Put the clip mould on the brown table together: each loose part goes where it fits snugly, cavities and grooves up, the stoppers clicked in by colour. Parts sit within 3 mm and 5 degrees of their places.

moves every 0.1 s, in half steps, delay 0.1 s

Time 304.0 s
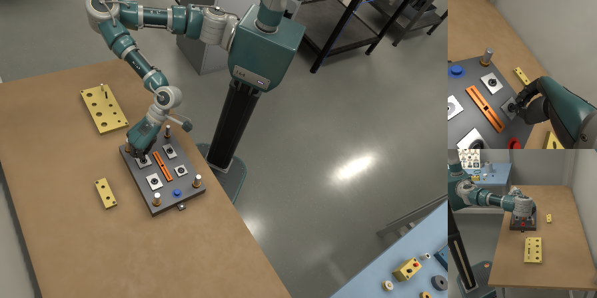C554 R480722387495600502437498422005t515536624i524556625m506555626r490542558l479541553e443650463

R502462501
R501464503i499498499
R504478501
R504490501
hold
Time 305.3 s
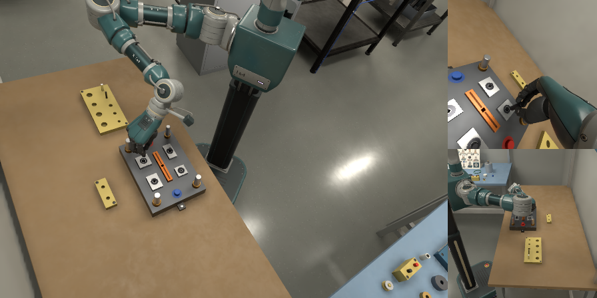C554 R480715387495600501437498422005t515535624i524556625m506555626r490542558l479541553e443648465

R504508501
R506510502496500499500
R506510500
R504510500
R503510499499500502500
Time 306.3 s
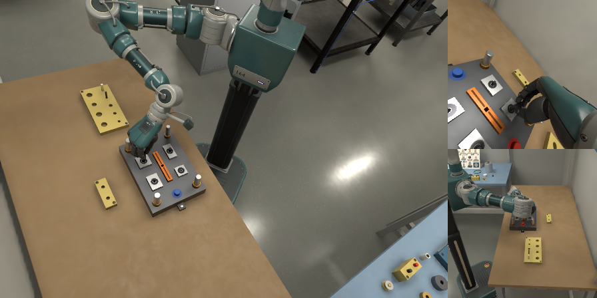C554 R481721387495600499437496422005t515535624i524556625m506555626r490542558l479541553e443651464

R499506502
R499506502
R500506500
R502508501e499498502
R504510501e501496496
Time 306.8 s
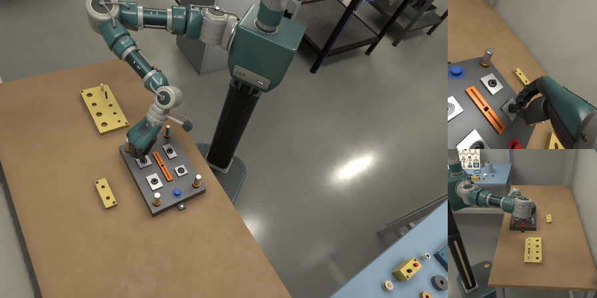C554 R480723387495600499437496422005t515535624i524556625m506555626r490542558l479541553e442652464

R504510500e498500499
R504510501
R504510501
R504510501
R502510501
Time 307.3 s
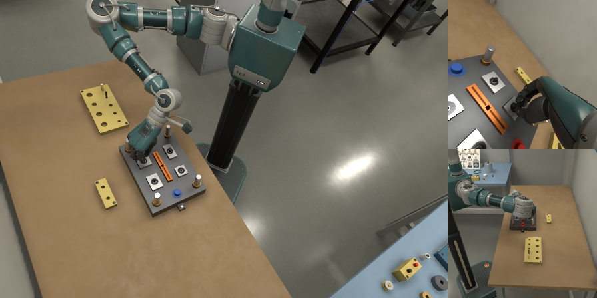C554 R480726387495600499437496422005t515535624i524556625m506555626r490542558l479541553e443652463

R502508501
R504508501
R504508501
R504506501
R502502501
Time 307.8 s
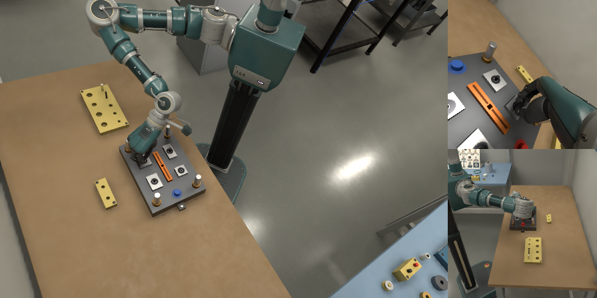C554 R480729387495600499437496422005t515535624i524556625m506555626r490542558l479541553e443653462

R502500501
hold
hold
Rt500503499i500498500m500499500
Rt500499500i500499500m500499500
Ri500501500m500501500
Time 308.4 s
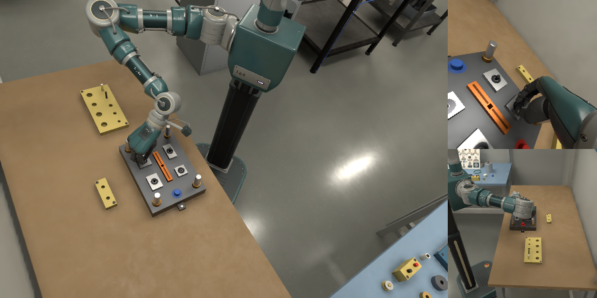C554 R480729387495600499437496422005t515535624i524556625m506555626r490542558l479541553e443654462

Rt500498500i500502500m500502500
Rt500498500i500503500m500503500
Rt500497500i500503500m500503500
Rt500492500i500507500m500509500r500499502l500499502
Rt500492500m500508499r500499505
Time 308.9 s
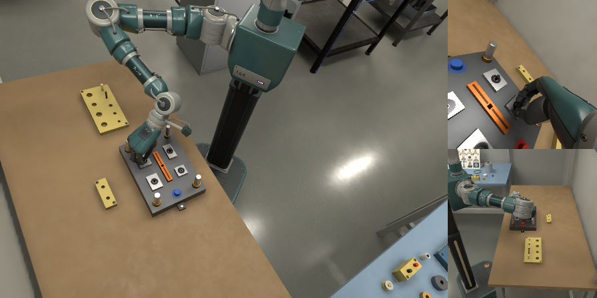C554 R480729387495600499437496422010t515533624i524559626m506558626r490542558l479541553e443654462

Rt500492500m500506499r500499504l500499505
Rr499500504
R504496500t500501500l500500504
R504490500t500503500r500500502l500500502
R502480501t500504500r500500502
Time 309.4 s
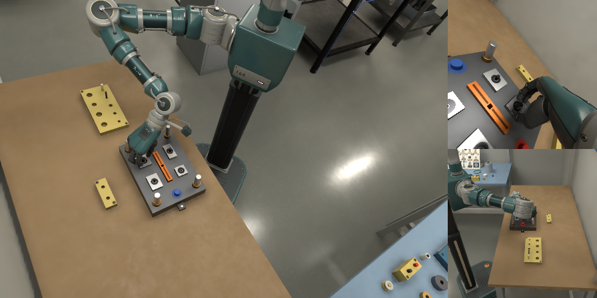C554 R480729387495600499437496422026t515524624i524565626m506566625r490541563l479539558e443654462

R501470503l500500501
R493458508500498500500t500503500i499498500m500499500r500499501
R477448517500496500500t501506498i499496499m500497499r500499499l501500499
R454448530501492498500t500501500i500499500m500499500r500499501l501500500
R434456545501490498500i500501500
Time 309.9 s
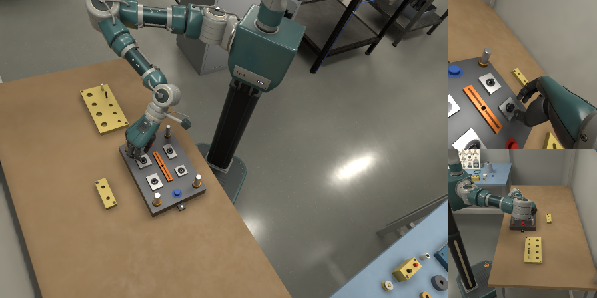C554 R477719389495600498439496421017t515531624i523563625m506564625r490540565l479539559e442650474

R420468557501490498500
R419476567498488499500
R423484573500488500500
R427490579500488500500
R434496584501488498500e559534625
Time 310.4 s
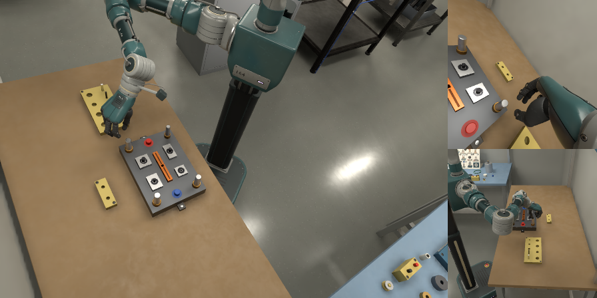C554 R458713404497600499446497416020t515529624i524564625m506564625r490540566l479539559e446653504

R439498592501488498500
R447500595501488498500
R453504600502488501500
R461506603500488500500e579514584
R470510606501488498500e582512576
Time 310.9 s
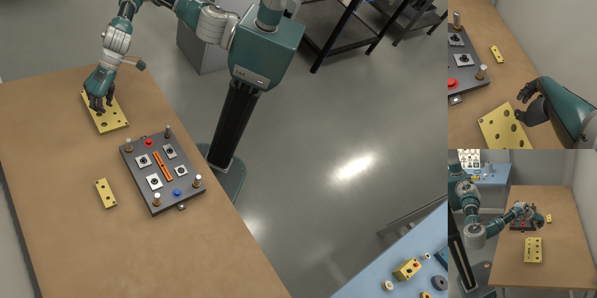C554 R442713428498600499456498410020t515529624i524564625m506564625r490540566l479539559e463660533

R477518605503490499500e578510564
R486526599502490501500e574508552
R491536584502490501500e562510539
R496546561501490498500
R498546533
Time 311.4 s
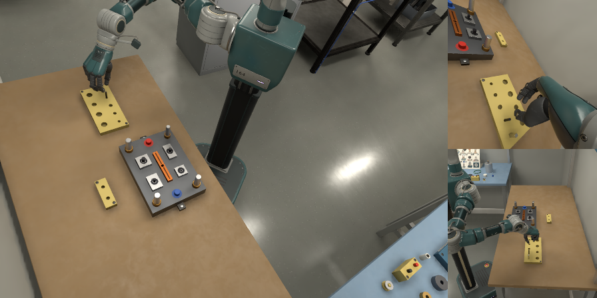C554 R436718455499600499464499407020t515529624i524564625m506564625r490540566l479539559e483663549

R499536513502496501500
R501522503
hold
hold
hold
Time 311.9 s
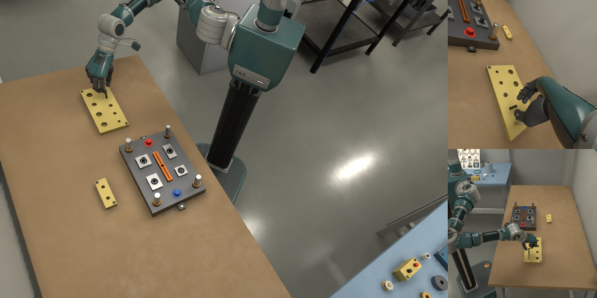C554 R435726460500600500468500405020t515529624i524564625m506564625r490540566l479539559e486663550

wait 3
R501500496
hold
R501500496
R501500496
hold
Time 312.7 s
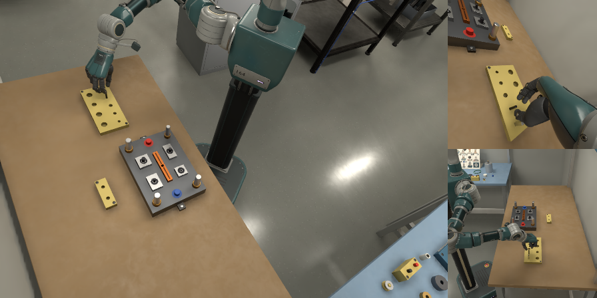C554 R435726459500600500468500405020t515529624i524564625m506564625r490540566l479539559e485663550

hold
R503508499
R503516499
R503522499
R501522498
R501520498e499514497
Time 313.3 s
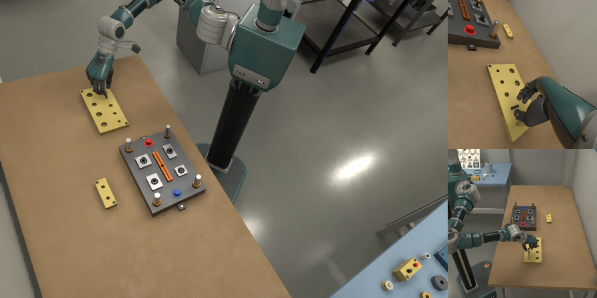C554 R435729460500600500468500405020t515529624i524564625m506564625r490540566l479539559e485663550

R503516499t500503500i500497500m500498500e499510497
R503510499t500505500i500495500m500495500e499508497
R503508499t500505500i500495500e498502499
Rt500505500i500494500m500495500
Rt500504500i500494500m500495500
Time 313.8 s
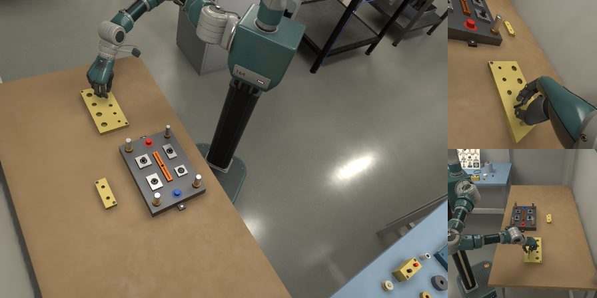C554 R435733460500600500468500405012t515533624i524560626m506561625r490540566l479539559e485665549

Rt500504500i500494500m500495500
Rt500505500i500494500m500495500
Rt500505500i500495500m500495500
Rt500505500m500495500
Rt500502499i499497499m500499499r500500499
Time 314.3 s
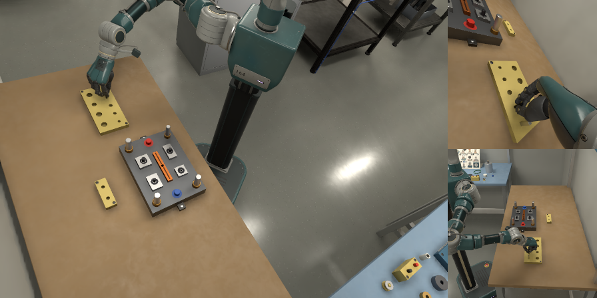C554 R435733460500600500468500405000t515539625i524553626m506554626r490540566l479539559e485665549

Rr500500498l500500499
Rl500500498
R501492498t500503499i500497499m500499500r500501498
R501482498
R503470499
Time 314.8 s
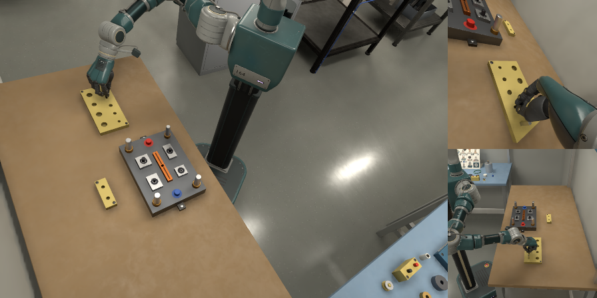C554 R435732460500600500468500405000t515540624i524551626m506553625r490540564l479539558e485665550

R503460497
R504448491500504500500
R503440480500508500500e494494498
R506436455500512500500e475496486
R508436428500514500500e452494473
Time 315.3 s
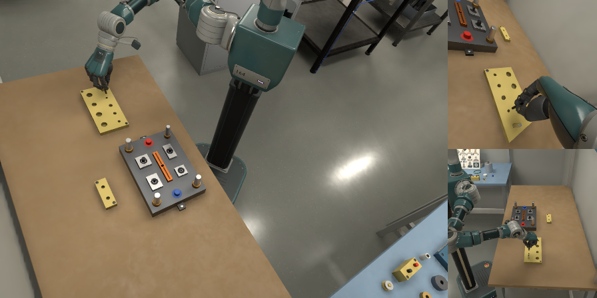C554 R435722458500600500465500406000t515540624i524550625m506553626r490541564l479539557e485662550

R514446407500516500500e430488454
R520460396500516500500e420492440
R527472390498518499500
R533478391498518499500
R542488394500518500500
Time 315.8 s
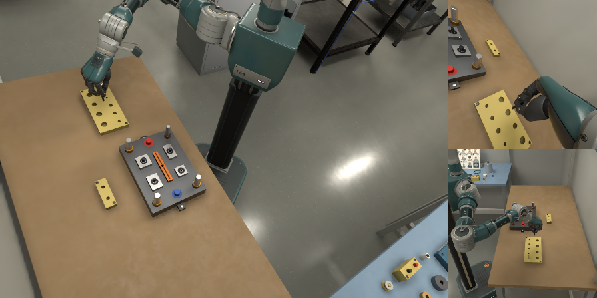C554 R439709434500600499452499412000t515540624i524550625m506553626r490541564l479539557e468660537

R550492397499518502500
R559496401497518501500
R568498406497518501500
R576500413499518502500
R583500422500518500500
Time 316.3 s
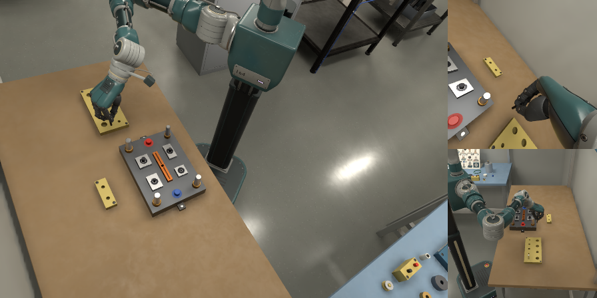C554 R452707407499600498438498421000t515540624i524550625m506553626r490541564l479539557e448653508

R592498432500518500500
R597498441499518502500e487474354
R604500447499516502500e501474351
R605500454497516501500e515482354
R610504465500518500500e528492354
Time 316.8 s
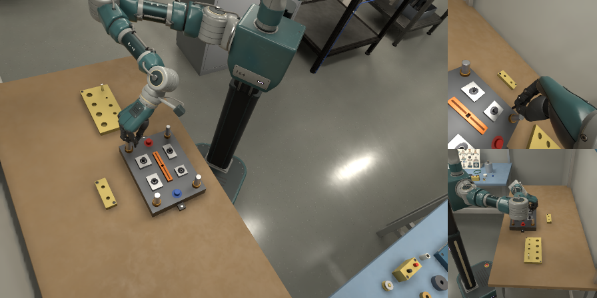C554 R476707389497600498427497432000t515540624i524550625m506553626r490541564l479539557e442646469

R611506472500518500500e542496356
R611510478500518500500e555504362
R605512482499516502500e563506374
R589520491500514500500e562498399
R568526496500510500500e557482423
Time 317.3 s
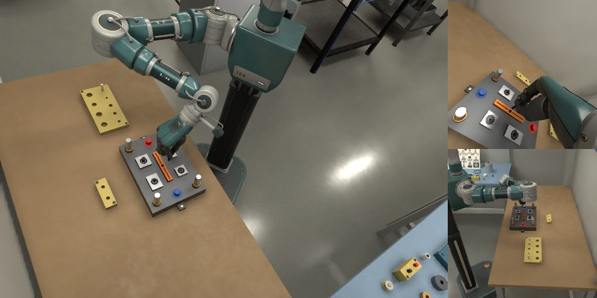C554 R505709382496600498417496444000t515540624i524550625m506553626r490541564l479539557e455646432

R539526500500506500500e536482456
R515522501e518490481
R503514503e503500497
R502504501e500498500
hold
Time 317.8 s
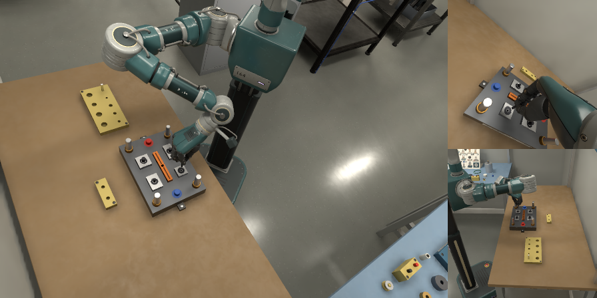C554 R514715381496600498414496449000t515541624i524550625m506553626r490541564l479539557e463643420

hold
hold
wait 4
R503498503
hold
hold
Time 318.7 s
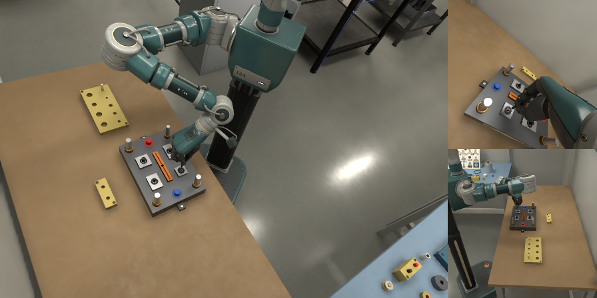C554 R514715381496600498414496448000t515541624i524550625m506553626r490541564l479539557e463643420

hold
R504502501
R504506501
R504508501501500503500
R504510501
R506510502502500501500
R504510501502500501500
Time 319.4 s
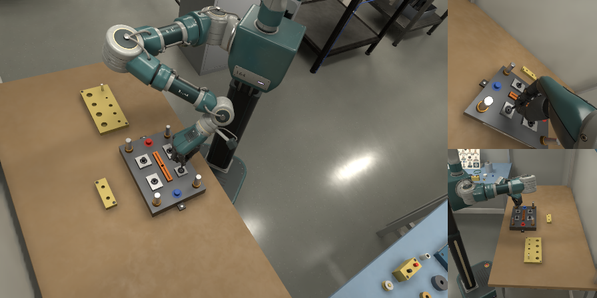C554 R514717381495600498414495448000t515541624i524550625m506553626r490541564l479539557e464644419

R504510501
R504510501
R504510501502500501500
R503508499
R503508499
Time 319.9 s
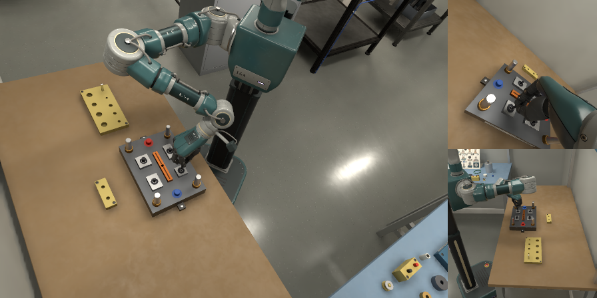C554 R514720381495600500414496448000t515541624i524550625m506553626r490541564l479539557e465646418

R504510501
R503510503
R501508503
R499506502
R502508501
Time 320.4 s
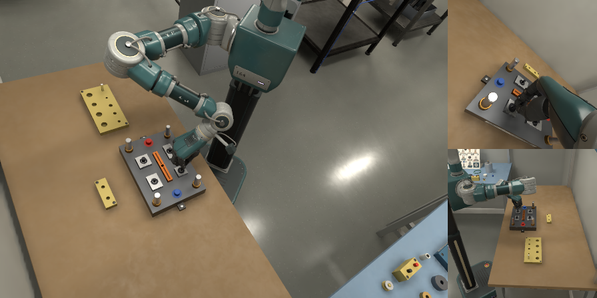C554 R514722381495600500414496448000t515541624i524549625m506553626r490541564l479539557e465648418

R504498501
Ri499500500r500500499
hold
hold
hold
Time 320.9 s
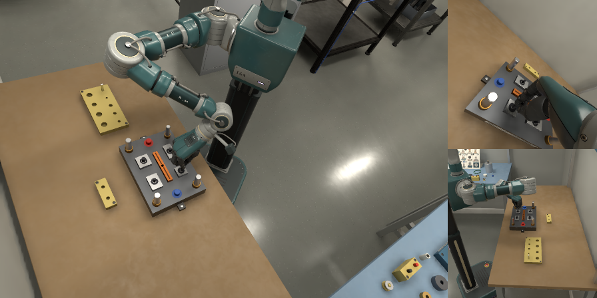C554 R514722381495600500414496448000t515542624i523550625m506553625r490541563l479539557e465648418

hold
R500486500
R500474500
R502468501
R504472501
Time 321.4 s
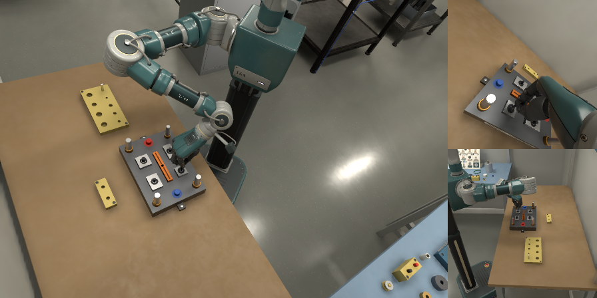C554 R514719381495600500415496448000t515542624i523550626m506553625r490541563l479539557e464645419

R504482501
R502492501
hold
hold
R504500501
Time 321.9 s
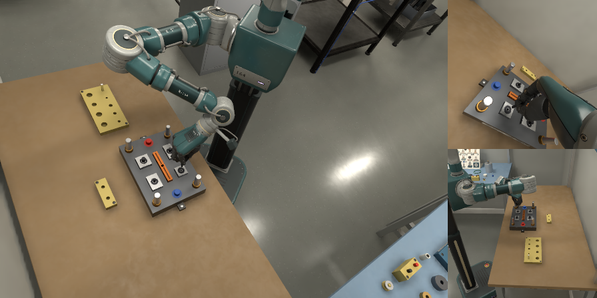C554 R514716381495600500414496448000t515542624i523550626m506553625r490541563l479539557e464644420

hold
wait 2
R504502501499500502500
R506506502498500506500
R508508501499500508500e515500484
R508508501500500506500e519492484
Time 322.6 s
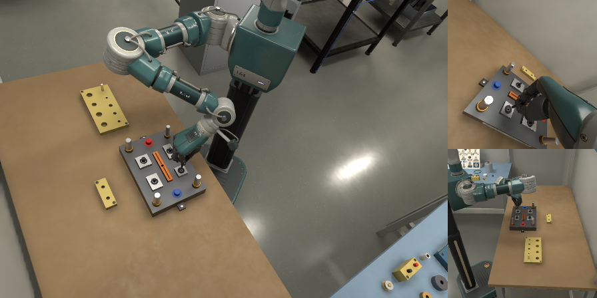C554 R514717381493600499415493448000t515542624i523550626m506553625r490541563l479539557e465645419

R508508501500500506500e519488484
R506510502500500506500e519486484
R506510502500500506500e519490484
R506508502500500506500
R506510502
